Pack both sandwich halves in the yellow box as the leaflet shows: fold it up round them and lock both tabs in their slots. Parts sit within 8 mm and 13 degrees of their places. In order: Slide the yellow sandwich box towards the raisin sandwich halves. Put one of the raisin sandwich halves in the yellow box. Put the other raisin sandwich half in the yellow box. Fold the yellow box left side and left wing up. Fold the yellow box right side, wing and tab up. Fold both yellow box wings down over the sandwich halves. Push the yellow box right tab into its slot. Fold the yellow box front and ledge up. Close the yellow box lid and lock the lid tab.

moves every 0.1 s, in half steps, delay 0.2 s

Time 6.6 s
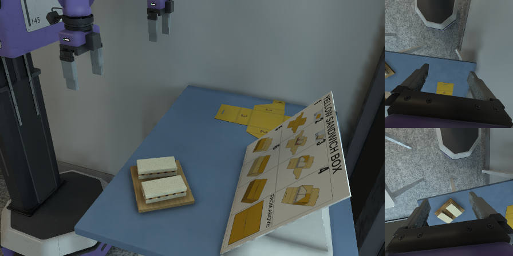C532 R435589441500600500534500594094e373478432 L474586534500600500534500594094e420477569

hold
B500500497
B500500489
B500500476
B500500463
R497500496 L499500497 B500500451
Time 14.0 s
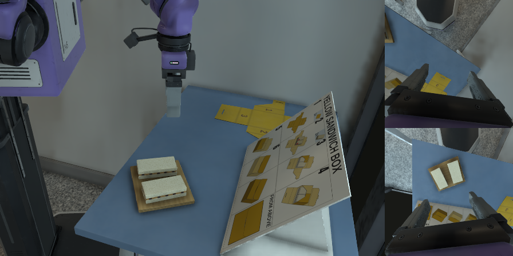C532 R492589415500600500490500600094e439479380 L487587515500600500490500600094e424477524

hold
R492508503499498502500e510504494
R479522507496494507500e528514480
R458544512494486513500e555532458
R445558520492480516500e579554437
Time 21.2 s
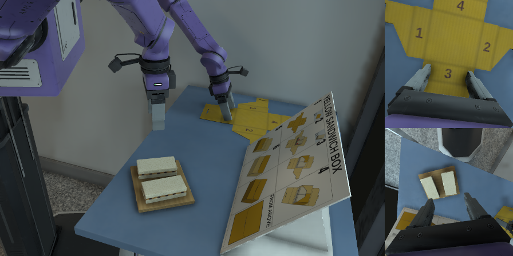C532 R482605423501600500477500597072e463505355 L539648513535593492479500402084e466545553

L399518487500484504500
L399518483500484504500
L402518478500482504500
L404518472500482504500
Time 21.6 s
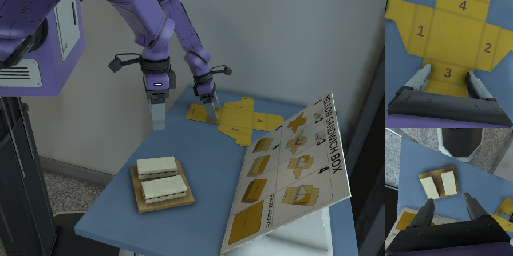C532 R482605423501600500477500597072e463505355 L525648511536593495487500401084e462540558

L403518465500480504500
L409518459500480504500
L412518453500480504500
L420518446500480504500
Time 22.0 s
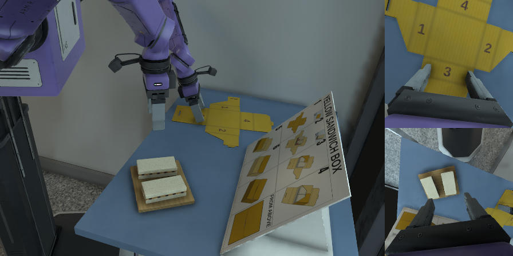C532 R482605423501600500477500597072e463505355 L514648508536593498495500400084e460539561

L424518437499480506500
L429518431499480506500e536520451
L435518425499480506500
L446518421500480504500
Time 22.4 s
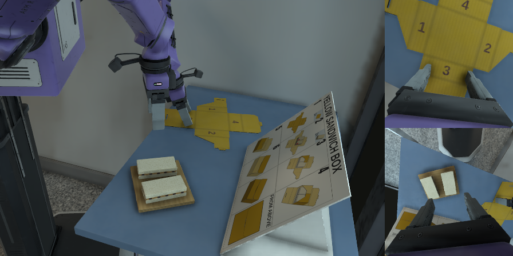C532 R482605424501600500477500597072e463505355 L501648500536593503507500400084e462541559

L450518417500482504500
L457518411498482504500
L467518410498482504500
L472518408498482504500
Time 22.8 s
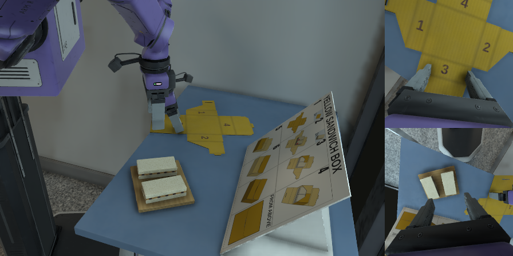C532 R481605424501600500477500597072e463505355 L494648490535593506516500401083e467543551

L504500502500500500503
L504500502500500500503
hold
L504500500501498498497
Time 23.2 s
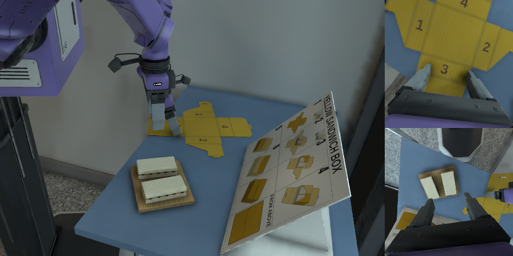C532 R481605423501600500477500597072e463505355 L492648486535594506518500402085e469544547

hold
hold
L502494501500500500500
L501488503500502500500
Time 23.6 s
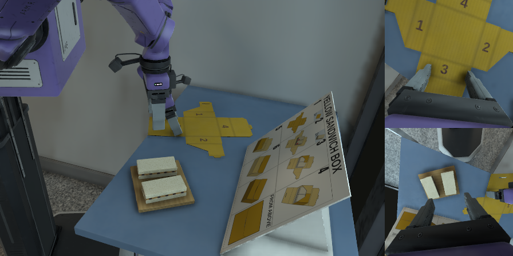C532 R482605423501600500477500597072e463505355 L492648486535593507519500402083e469544547

L507488513499514502500
L512494521499524502500
L512506521501522503500
L508514515
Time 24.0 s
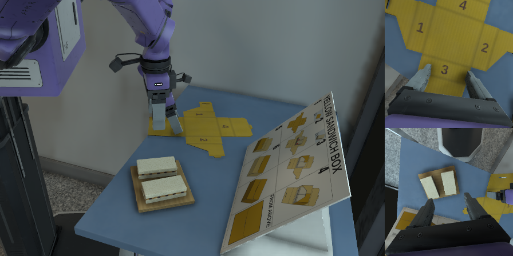C532 R482605423501600500477500597072e463505355 L493646486535593506518500402083e469542548

L504516506
L502516501500502500500
L498512490500498500500
L496512480500494500500
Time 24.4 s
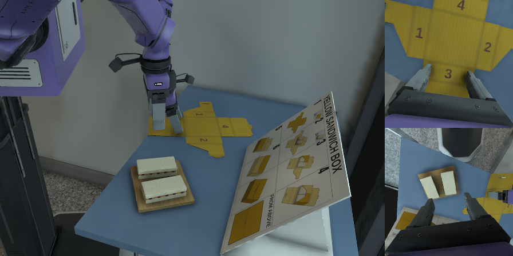C532 R482605424501600500477500597072e463505355 L494648489534594503508500400082e467542550

L494510463500490500500
L489510450499486502500
L488512438499484502500
L488512436499482502500
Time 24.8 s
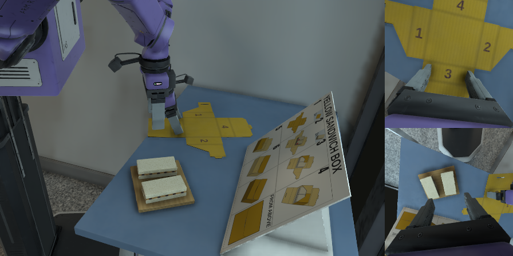C532 R482605424501600500477500597072e463505355 L494648486535594504511500401082e468543549

L488512434500480500500
L487512433500480500500
L488512431500480500500
L488512434499480502500
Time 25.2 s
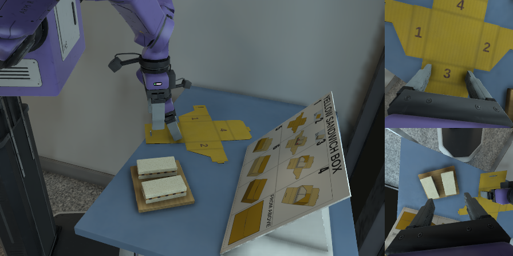C532 R481605424501600500477500597072e463505355 L492648477534594507520500402082e472545541

L491512442499484502500
L492510453499486502500
L494508468
L496502482
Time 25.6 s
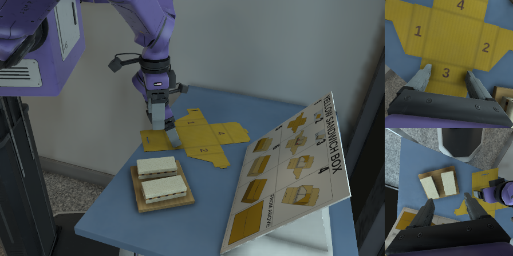C532 R482605424501600500477500597072e463505355 L491648468534594510529500404082e475548532

L498488490
L499470497
L502444505499500502500
L504426518498500504500
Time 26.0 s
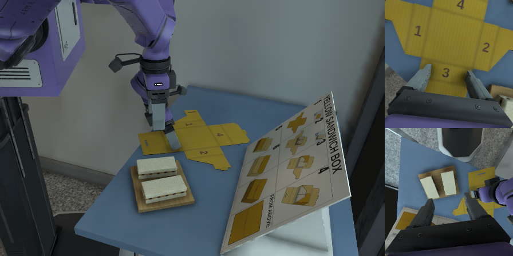C532 R482605423501600500477500597072e463505355 L490647465533594511532500405083e475549528

L511432546498502508500
L519446574496502513500
L527468603496502518500
R499504502 L529480620494502521500
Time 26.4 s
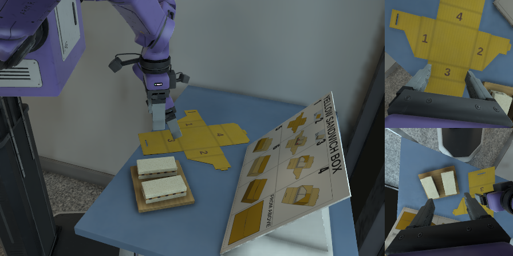C532 R482605423501600500477500597072e463505355 L491639467532594510532500405083e474543533

R499518502 L531488630493502523500
R500540500 L531490634493502523500
R500574500e539528524 L533490635493502523500
R501602498e554542536 L533490635493502523500
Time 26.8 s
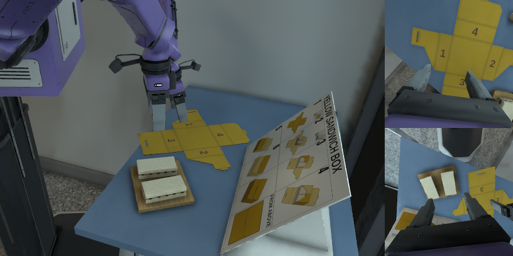C532 R482606424501600500477500597072e463506355 L496634486521598507530500405083e467539550

R500624500e563556543 L534492633493502523500
R500628500e564564546 L532492628493502523500
R500614500e555560539 L526492609495502520500
R497590501e541552530 L520494586496502516500
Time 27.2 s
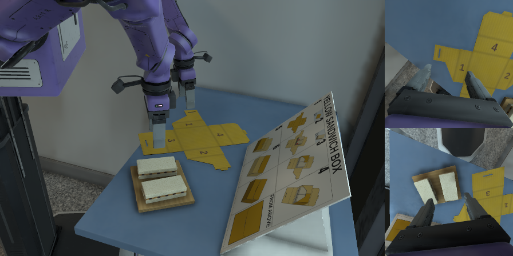C532 R482621424501600500477500597072e470511359 L501633506509600503529500404083e456538565

R498556499 L512494553
hold
L502498510
L501500503
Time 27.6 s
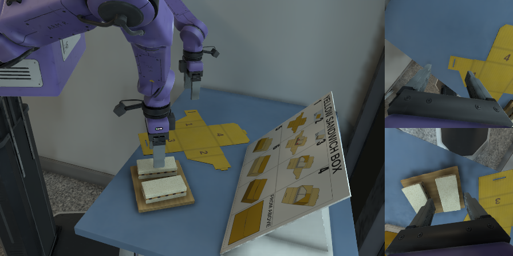C532 R482635424501600500477500597072e477519365 L504632519501600500528500404083e450538570

hold
hold
R500510500
R499520502
R499536502
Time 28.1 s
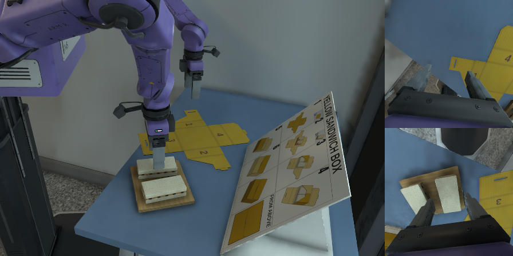C532 R482635424501600500477500597072e478520365 L504632520500600501528501404083e450538571

R501548503
R501548503
R502542501
R500526500
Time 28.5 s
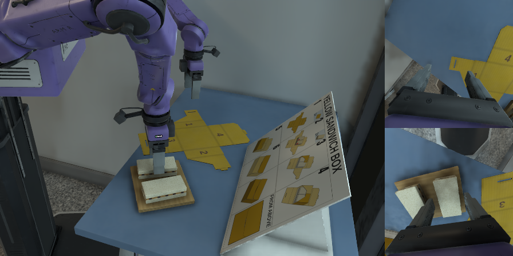C532 R482640424501600500477500597072e480522367 L504632520500600501528501404083e450538571

R500514500
hold
hold
hold
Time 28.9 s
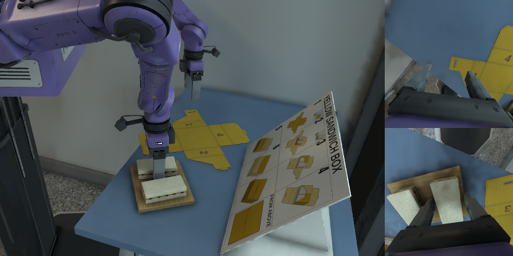C532 R482645424501600500477500597072e482526369 L504632520500600501528501404083e450538571

R500500500500498500477
hold
hold
R500500500500500500500
hold
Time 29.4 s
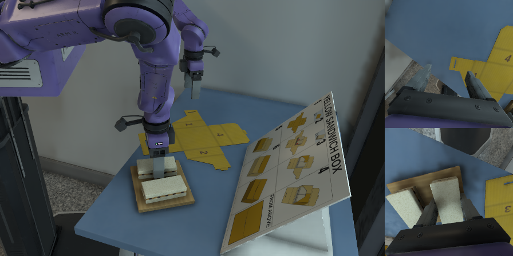C532 R482645424501600500476500597052e482526369 L504632520500600501528501404083e450538571

R500500500500500500497
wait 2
R501488503500500500497
R503476508500500500497e495488493
R512466526500500500497
R521462548500500500497
R536470581500498500497
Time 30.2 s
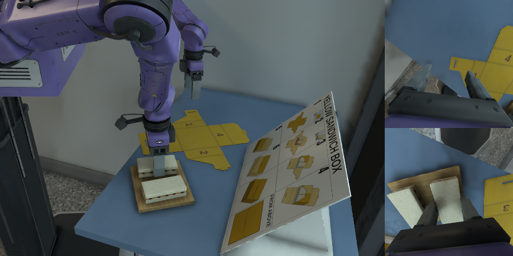C532 R482643425501600500476500597052e481525369 L504632520500600501528501404083e450538571

R547480606500496500497e522508581
R555492626e527524594
R558496634500496500497e525534598
R557498636503496499497e520540598
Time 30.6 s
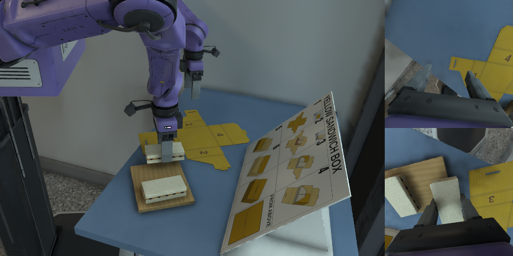C532 R486639434501600500475501597052e483523376 L504632520500600501528501404083e450538570

R557498636503496499497e515544599
R558498634503496499497e510548597
R557500632501496498497e504554598
R552508620501496498497
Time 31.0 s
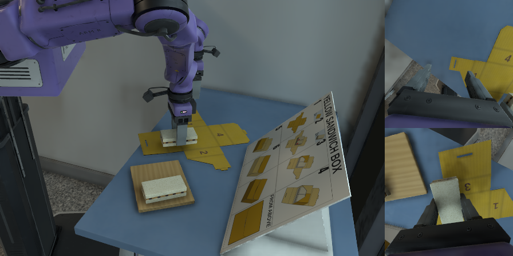C532 R496639456501600500473500596052e486529390 L504632520500600501528501404083e450538570

R544516605501498498497
R534520580503498499497
R524520555503500499497
R514516530
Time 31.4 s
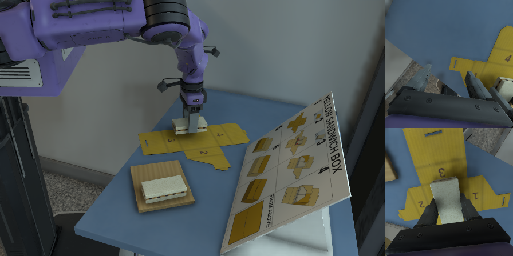C532 R504639472501600500471501596052e487537405 L504632520500600501528501404083e450538570

R507510513501500498497
R503504504500500500497
R502500501500500500497
R503500499500500500497
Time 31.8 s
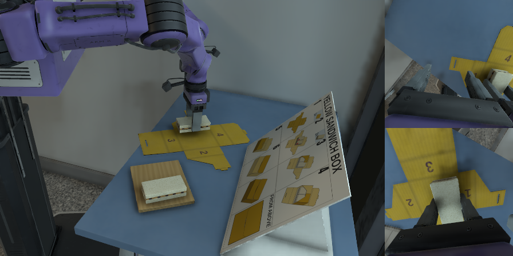C532 R506642479501600500471500596052e486542411 L504632520500600501528501404083e450538571

R501500498500500500497
R501500498501500498497
R500500500500500500497
R500500500500500500497
R500506500
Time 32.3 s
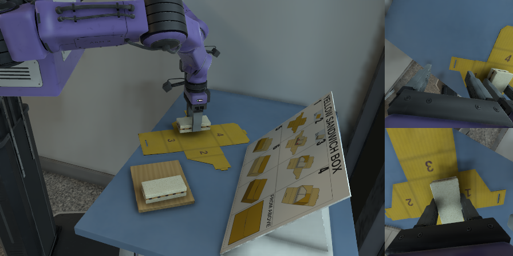C532 R507642479501600500471500596052e486542411 L504632520500600501528501404083e450538571

R502514501500500500497
R503522499500500500497
R503526499
R501524498
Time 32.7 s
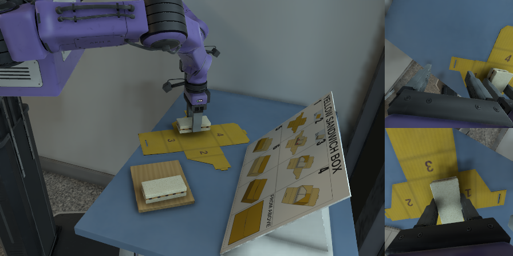C532 R507643479501600500471500596052e486543412 L504632520500600501528501404083e450538571

R501520498
hold
R500506500501500498497
R500502500500500500497
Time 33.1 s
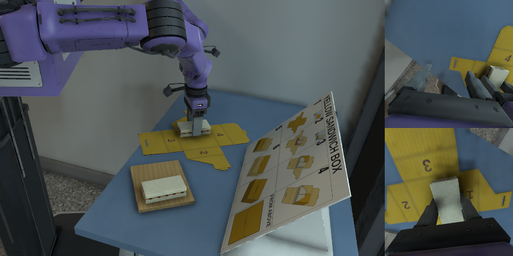C532 R507646479501600500471500596052e486545413 L504632520500600501528501404083e450538571

hold
R500500500500500500500
hold
R500500500500500500520
hold
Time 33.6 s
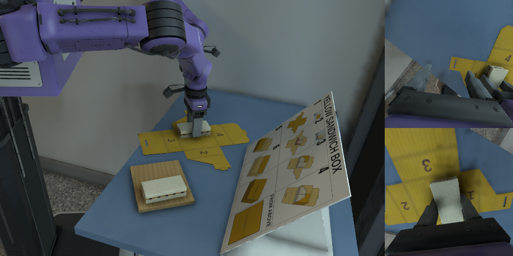C532 R507647479501600500471500596052e486545413 L504632520500600501528501404083e450538571

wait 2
R500498500
R500486500e503498490
R498472499e503486486
R497452492
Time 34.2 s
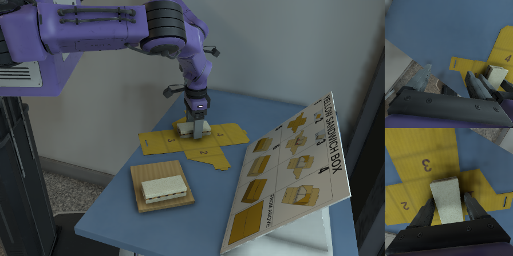C532 R507647479501600500471500596072e486545413 L504632520500600501528501404083e450538571

R494438481
R489438454
R483450427e507440428
R476466396500498500500e506444407
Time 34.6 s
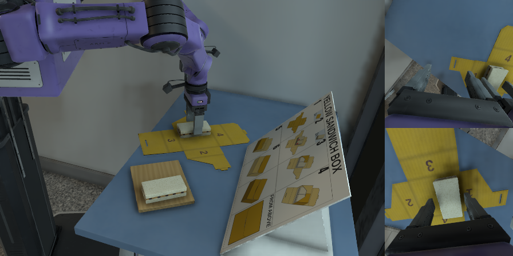C532 R507642479501600500471500596072e486542410 L504632520500600501528501404083e450538571

R472478377e502448394
R469484366e495450386
R467486360499498502500e488456382
R467488360499496502500e480460383
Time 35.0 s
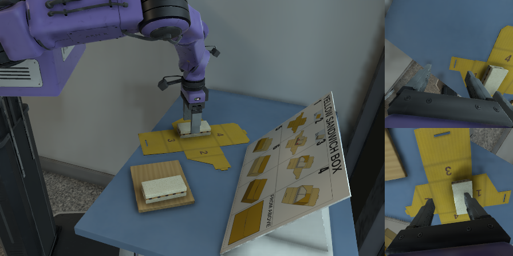C532 R505636468502600501471500596072e487533398 L504632520500600501528501404083e450538571

R467490360e473466379
R467494360e466474380
R465496360e458480378
R465498360497498501500e450488377
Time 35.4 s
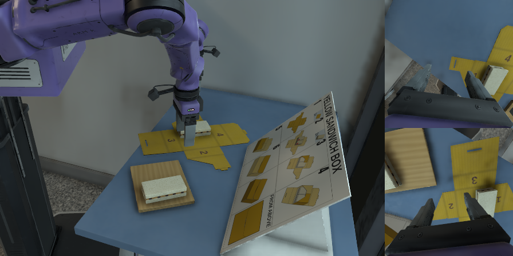C532 R499633445502600501469500595072e485526380 L504632520500600501528501404083e450538571

R467498360
R468504363497496501500
R469508370
R471516392
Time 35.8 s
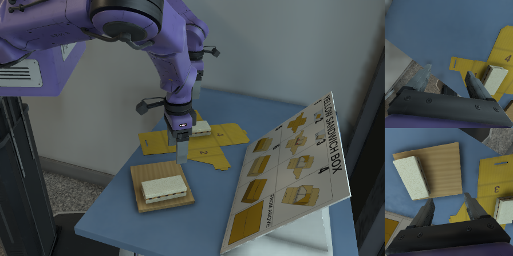C532 R495632427502600501468500595072e478523361 L504632520500600501528501404083e450538571

R479518418e452518431
R485516450e469516455
R493510474e485512477
R496506489500500500500e495504493
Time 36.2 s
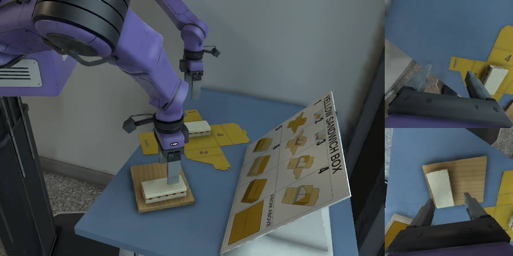C532 R490634407502600501467500594072e468524347 L504632520500600501528501404083e450538571

Re498500499
hold
hold
hold
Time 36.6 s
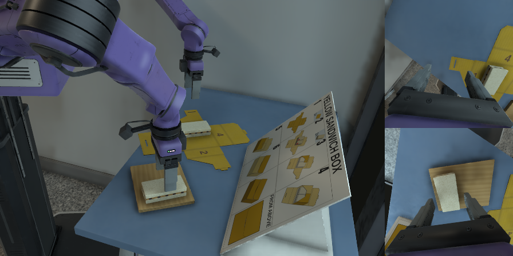C532 R489635404501600500467500594072e466526344 L504632520500600501528501404083e450538570

hold
R500508500
R498518499
R496536498
R496548498
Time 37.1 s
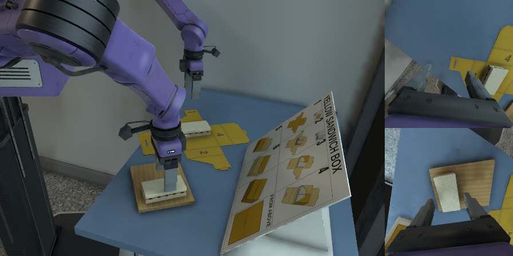C532 R489635403501600501467500594072e466525344 L504632520500600501528501404083e450538571

R495548497
R496540498
R496526498
R498514499
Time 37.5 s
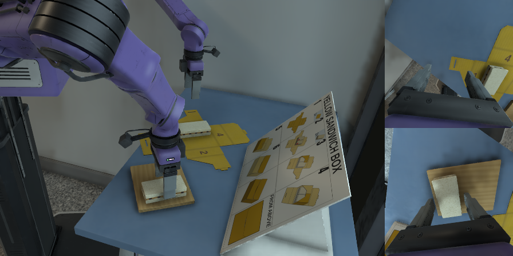C532 R489640403501600500467500594072e469528346 L504632520500600501528501404083e450538571

Re501508498
hold
hold
hold
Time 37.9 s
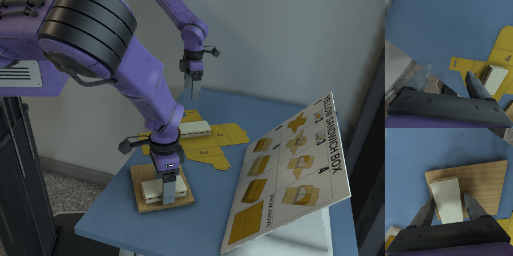C532 R489645403501600500467500594072e470530347 L504632520500600501528501404083e450538571

hold
R500500500500500500477
hold
hold
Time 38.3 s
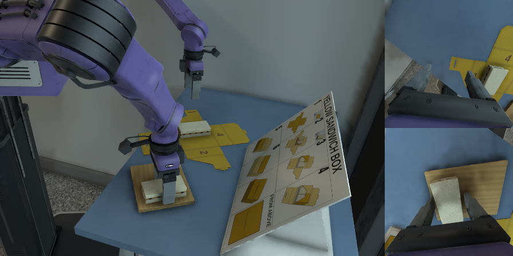C532 R489645403501600501467500594072e470530346 L504632520500600501528501404083e450538570

hold
hold
R500500500500500500497
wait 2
R501488503
R503476508
R511464528
R521462553
